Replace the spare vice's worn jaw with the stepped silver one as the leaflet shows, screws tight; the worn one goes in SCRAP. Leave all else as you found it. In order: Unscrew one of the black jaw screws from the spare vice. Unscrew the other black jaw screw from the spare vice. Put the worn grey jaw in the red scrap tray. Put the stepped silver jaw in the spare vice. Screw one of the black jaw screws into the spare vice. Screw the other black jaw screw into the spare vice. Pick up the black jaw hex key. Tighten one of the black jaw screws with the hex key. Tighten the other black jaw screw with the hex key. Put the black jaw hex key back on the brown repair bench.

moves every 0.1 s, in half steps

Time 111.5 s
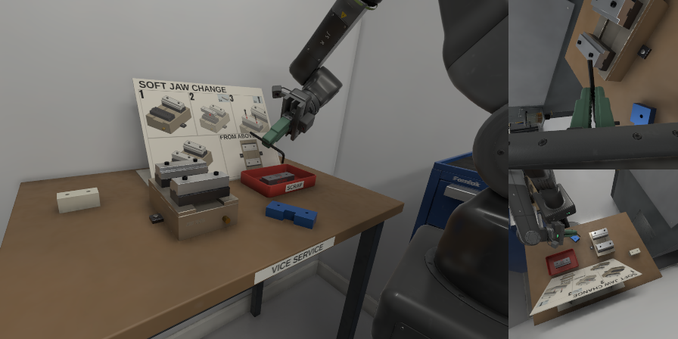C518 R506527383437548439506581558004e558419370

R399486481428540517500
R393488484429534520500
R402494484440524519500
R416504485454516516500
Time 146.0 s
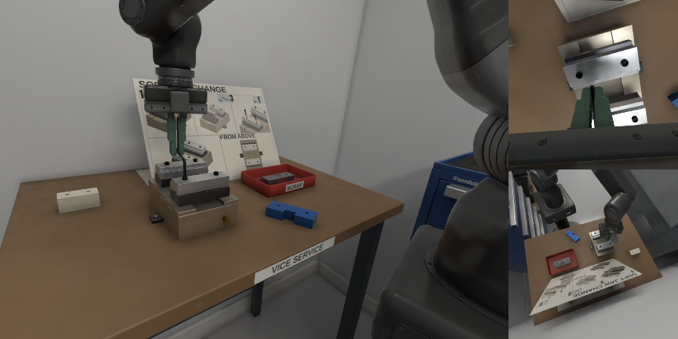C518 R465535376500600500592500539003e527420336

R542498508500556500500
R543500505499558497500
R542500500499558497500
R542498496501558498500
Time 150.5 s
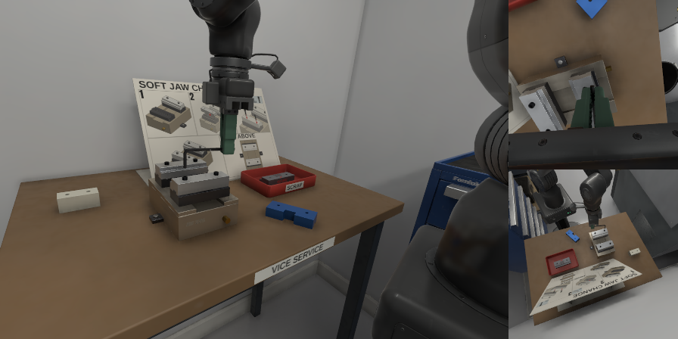C518 R490530365500600500541500409003e547409329

R467494550500412500500
R457496542502406501500
R449496535502402501500
R442496526500400500500
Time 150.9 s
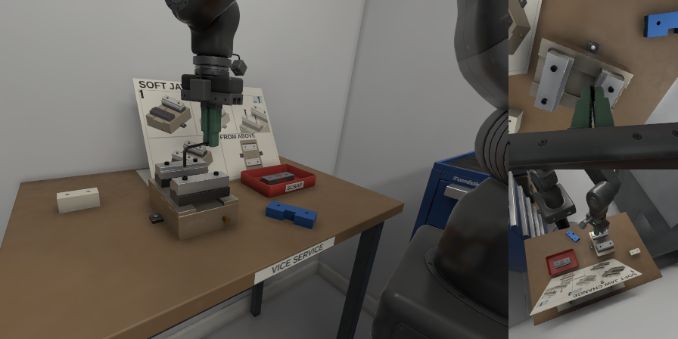C518 R480529376500600500593500464003e540412334

R437498516500400500500
R435500503499398502500
R436500490499398502500
R438502476500398500500
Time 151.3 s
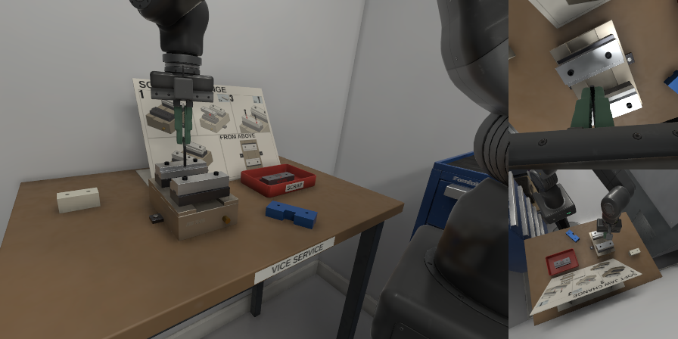C518 R465530375500600500593500537003e531417335

R444504465500398500500
R451506457499398502500
R460506450499402502500
R473506446500406500500
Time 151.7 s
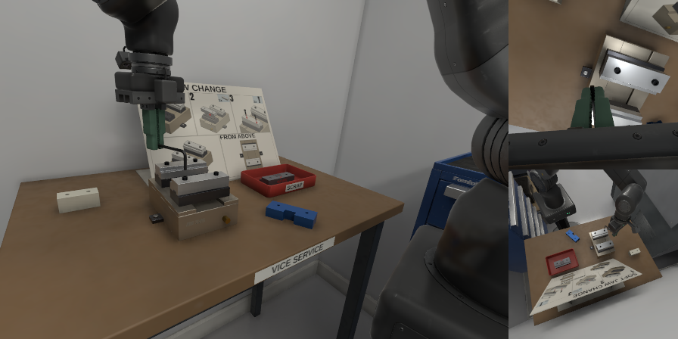C518 R455531366500600500543500590003e525421332

R482506443500408500500
R492508444499412502500
R501508449499422502500
R505502468500452500500
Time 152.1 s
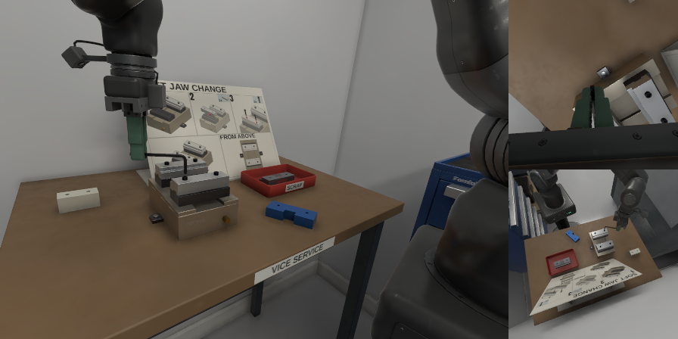C518 R454533355500600500485500599003e523421327

hold
hold
hold
hold
hold
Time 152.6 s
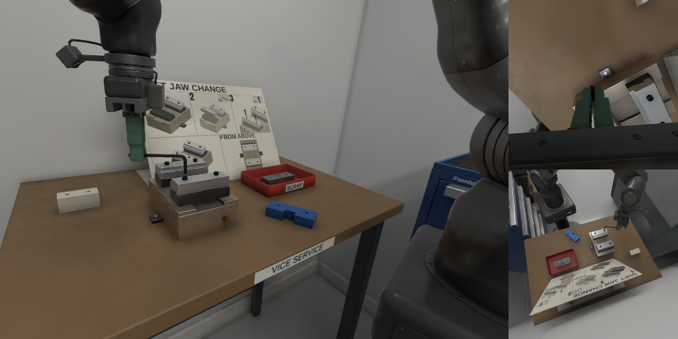C518 R453533354500600500482500598003e524420326

R502502501
R502506501
R503508499
R504506499
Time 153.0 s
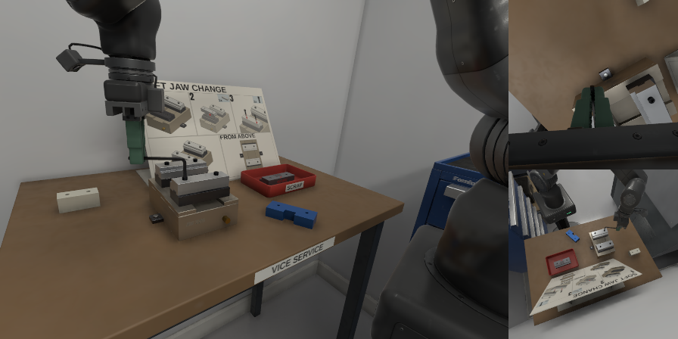C518 R453535354500600500482500598003e523421326

R504504499
R503504503500504500500
R503504516500522500500
R502502530499544502500
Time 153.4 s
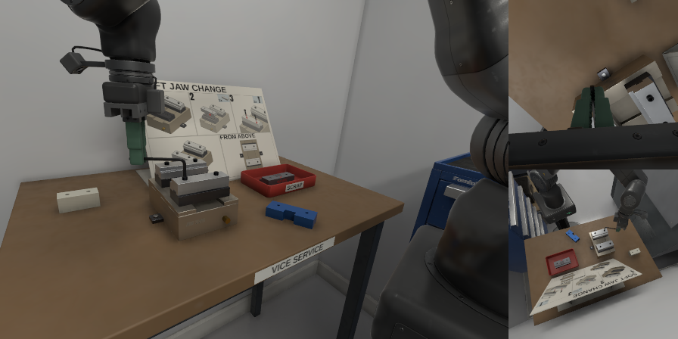C518 R453535356500600500493500600003e522422327

R506502538499556502500
R509502539500560500500
R514502539500560500500
R519500536500558500500
